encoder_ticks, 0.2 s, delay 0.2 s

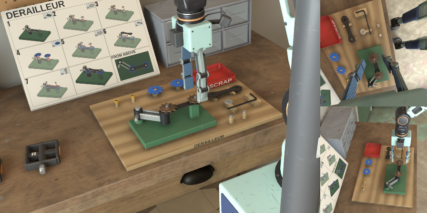R joints -4 16 1 117 0 48 95, 439 37 996, 0 0 -100, -100 0 0, 62. Torso joints 374. Base. Camera -425 452 1555, 79 -29 -53, -40 -91 -9
1999,2226,2060,3376,2043,2592,3133,62,374,0,0,2048

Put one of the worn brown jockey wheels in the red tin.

1998,2244,2059,3385,2043,2565,3133,62,374,0,0,2048
